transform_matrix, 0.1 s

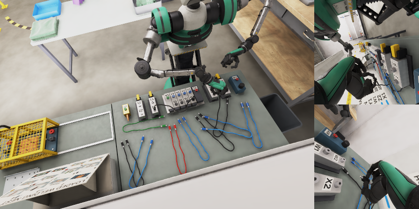R 483 50 128, 43 12 -90, 36 89 29, 2, tips 18 34 107, 19 58 108, 6 46 62, -10 43 56, -22 41 51. L 332 171 167, 80 -43 -42, 47 88 0, 12, tips 17 -28 106, 17 -66 108, 6 -44 74, -10 -40 66, -21 -39 59. Base. Camera 877 -386 992, -46 3 -89, 25 96 -9
right matrix: -0.828 0.360 0.430 0.483 0.447 0.887 0.116 0.050 -0.339 0.288 -0.895 0.128; gripper: 0.002; thumb: 0.018 0.034 0.107; index: 0.019 0.058 0.108; middle: 0.006 0.046 0.062; ring: -0.010 0.043 0.056; little: -0.022 0.041 0.051
left matrix: -0.371 0.472 0.799 0.332 0.200 0.881 -0.428 0.171 -0.907 0.001 -0.422 0.167; gripper: 0.012; thumb: 0.017 -0.028 0.106; index: 0.017 -0.066 0.108; middle: 0.006 -0.044 0.074; ring: -0.010 -0.040 0.066; little: -0.021 -0.039 0.059
base: 0.000 0.000 0.000

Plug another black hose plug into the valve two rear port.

right matrix: -0.812 0.255 0.525 0.466 0.363 0.925 0.113 0.035 -0.457 0.283 -0.843 0.134; gripper: 0.000; thumb: 0.020 0.051 0.097; index: 0.022 0.043 0.097; little: -0.021 0.042 0.051
left index: 0.018 -0.066 0.108; middle: 0.006 -0.043 0.074; ring: -0.010 -0.041 0.065
